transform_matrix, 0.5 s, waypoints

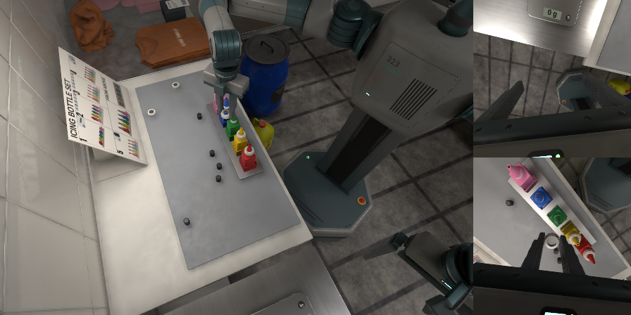R 457 -368 190, 2 0 -100, -31 95 -1, 32. L 550 262 297, 0 0 -100, 0 -100 0, 128. Base. Camera 826 55 876, -35 -35 -87, -73 69 2
right matrix: -0.949 -0.314 0.016 0.457 -0.314 0.949 -0.002 -0.368 -0.015 -0.007 -1.000 0.190; gripper: 0.032
left matrix: 1.000 0.001 -0.003 0.550 0.001 -1.000 0.000 0.262 -0.003 0.000 -1.000 0.297; gripper: 0.128
base: 0.000 0.000 0.000

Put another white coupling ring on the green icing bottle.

right matrix: -0.868 -0.497 0.004 0.423 -0.497 0.868 0.006 -0.367 -0.006 0.003 -1.000 0.184; gripper: 0.027
left matrix: 1.000 0.001 -0.001 0.551 0.001 -1.000 0.000 0.262 -0.001 0.000 -1.000 0.297
base: 0.000 0.000 0.001
